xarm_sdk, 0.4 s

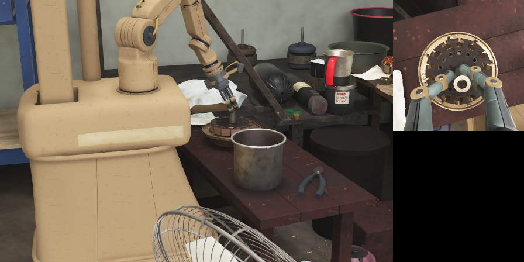R 371 210 536, 43 -7 -90, -5 -100 5, 10, tips 0 -13 122, 10 8 123, -10 15 124. Camera -96 -1667 1132, 17 93 -33, 98 -19 -2
arm.set_servo_cartesian([370.9, 210.5, 536.2, 176.8, -25.3, -1.5])
arm.set_gripper_position(83)
arm.move_thumb(0.0, -13.2, 121.5)
arm.move_index(9.7, 7.9, 122.5)
arm.move_middle(-9.7, 15.3, 123.7)

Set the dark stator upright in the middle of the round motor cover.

arm.set_servo_cartesian([369.3, 210.4, 535.4, 176.7, -25.2, -1.4])
arm.set_gripper_position(320)
arm.move_thumb(0.0, -25.6, 122.6)
arm.move_index(9.7, 29.5, 121.9)
arm.move_middle(-9.7, 26.6, 122.8)
